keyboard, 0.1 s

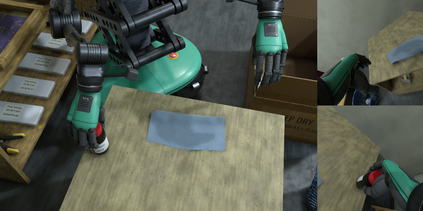R -178 726 430, 1 100 0, -25 0 -97, 43, tips 16 18 124, 21 75 126, 4 77 125, -13 71 121, -28 72 109. L 250 654 582, -1 98 -18, 6 18 98, 74, tips 15 -2 124, 21 -92 126, 4 -91 125, -12 -92 121, -28 -93 108. Camera 1312, -2 81 58, 100 2 0

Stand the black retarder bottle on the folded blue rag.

R> r5 x15
